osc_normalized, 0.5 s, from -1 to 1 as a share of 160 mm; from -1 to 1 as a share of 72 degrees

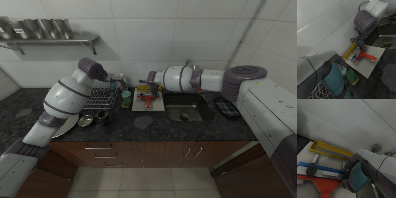R 887 -55 74, 0 -2 -100, 94 -33 1, 27, tips 21 35 153, 34 81 155, 10 83 154. L 726 206 215, 0 0 -100, -91 41 0, 86, tips 21 -5 153, 30 -111 155, 6 -112 154. Base. Head 0 42. Camera 180 0 645, 74 0 -67, 0 -100 0

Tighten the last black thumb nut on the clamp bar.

[-0.006, -0.010, 0.003, -0.002, 0.002, 0.478, 0.61, 0.006, 0.017, 0.003, 0.000, -0.021, 0.000, -0.006, -0.021, 0.001, 0.000, 0.000, 0.000, 0.000, 0.000, 0.000, -0.45, 0.000, 0.000, 0.000, 0.000, 0.000, 0.000, 0.000, 0.000, 0.000, 0.000, 0.000, 0.000, 0.000, 0.000]
